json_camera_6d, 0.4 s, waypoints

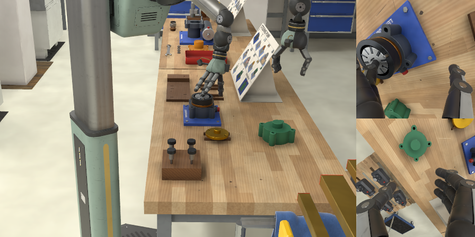R 412 -181 1752, -5 92 39, -90 -21 38, 75, tips 0 -47 145, 23 45 146, 0 45 147, -23 45 147. L 145 -107 2013, -17 97 18, 54 -6 84, 126, tips 0 76 144, 23 -103 129, 0 -78 145, -23 -102 129. Base. Camera 806, 1 -91 -41
{"right": {"position": [0.412, -0.181, 1.752], "rotation": [-0.434, 0.334, -0.836, -0.899, -0.214, 0.381], "gripper": 0.075, "thumb": [0.000, -0.047, 0.145], "index": [0.023, 0.045, 0.146], "middle": [0.000, 0.045, 0.147], "ring": [-0.023, 0.045, 0.147]}, "left": {"position": [0.145, -0.107, 2.013], "rotation": [-0.823, -0.240, 0.515, 0.541, -0.057, 0.839], "gripper": 0.126, "thumb": [0.000, 0.076, 0.144], "index": [0.023, -0.103, 0.129], "middle": [0.000, -0.078, 0.145], "ring": [-0.023, -0.102, 0.129]}, "base": [0.000, 0.000, 0.000]}

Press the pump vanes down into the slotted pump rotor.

{"right": {"position": [0.413, -0.181, 1.752], "rotation": [-0.434, 0.334, -0.837, -0.899, -0.215, 0.381], "gripper": 0.074, "thumb": [0.000, -0.047, 0.145], "index": [0.023, 0.046, 0.146], "middle": [0.000, 0.046, 0.147], "ring": [-0.023, 0.046, 0.147]}, "left": {"position": [0.149, -0.105, 2.016], "rotation": [-0.827, -0.239, 0.509, 0.538, -0.073, 0.840], "gripper": 0.122, "thumb": [0.000, 0.076, 0.145], "index": [0.023, -0.103, 0.129], "middle": [0.000, -0.056, 0.152], "ring": [-0.023, -0.102, 0.129]}, "base": [0.000, 0.000, 0.000]}
